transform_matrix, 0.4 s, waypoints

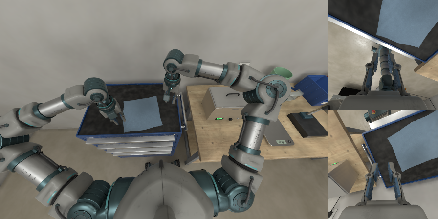R 430 -68 184, -2 3 -100, 32 95 2, 26. L 352 199 146, -2 -4 -100, 37 -93 2, 26. Base. Camera 80 -4 649, 53 -5 -85, -9 -100 0
right matrix: -0.948 0.318 -0.025 0.430 0.318 0.948 0.025 -0.068 0.032 0.016 -0.999 0.184; gripper: 0.026
left matrix: 0.929 0.369 -0.024 0.352 0.369 -0.929 -0.036 0.199 -0.035 0.024 -0.999 0.146; gripper: 0.026
base: 0.000 0.000 0.000

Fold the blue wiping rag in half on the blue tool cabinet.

right matrix: -0.754 0.655 -0.045 0.415 0.652 0.755 0.066 -0.044 0.077 0.020 -0.997 0.137
left matrix: 0.678 0.734 -0.028 0.364 0.731 -0.678 -0.080 0.221 -0.078 0.034 -0.996 0.113
